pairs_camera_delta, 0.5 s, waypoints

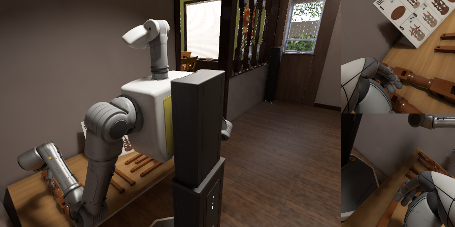R -37 228 1288, 5 92 39, -59 34 -73, 62, tips 12 12 134, 25 90 135, 7 90 135, -11 91 132. L -582 338 1002, 4 92 39, 24 37 -90, 59, tips 12 -13 134, 25 -88 135, 6 -88 135, -11 -89 131. Base. Camera 1411, -4 -92 -39

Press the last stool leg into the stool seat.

R: position x=+1 y=+0 z=+0 rotation rx=+0.0 ry=+0.0 rz=+0.1 grip=-1 thumb thumb_x=+0 thumb_y=+0 thumb_z=+0 middle middle_x=+0 middle_y=+0 middle_z=+0 ring ring_x=+0 ring_y=+0 ring_z=+0 | L: position x=+1 y=-1 z=+0 rotation rx=-0.1 ry=+0.0 rz=+0.1 grip=+1 thumb thumb_x=+0 thumb_y=+0 thumb_z=+0 index index_x=+0 index_y=+0 index_z=+0 ring ring_x=+0 ring_y=+0 ring_z=+0 | base forward=+5 left=+28 turn_left=+0.3
